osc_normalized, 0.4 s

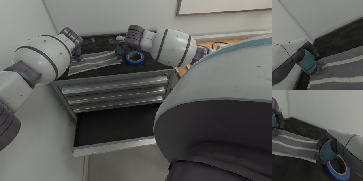R 612 -568 999, 29 9 -95, 70 -70 15, 16, tips 22 41 152, 30 75 154, 6 79 154. L 823 -425 988, 22 -7 -97, -91 35 -23, 42, tips 22 -27 153, 30 -89 155, 6 -89 154. Camera 105 -61 1518, 38 -52 -77, -80 -60 0

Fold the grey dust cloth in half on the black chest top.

[-0.018, 0.023, -0.037, 0.026, 0.001, -0.052, 0.62, -0.011, -0.097, 0.030, 0.000, 0.079, 0.023, 0.000, 0.026, 0.012, 0.000, 0.000, 0.000, 0.000, 0.000, 0.000, 0.26, -0.002, 0.002, 0.007, 0.000, 0.000, 0.000, 0.000, 0.000, 0.000]
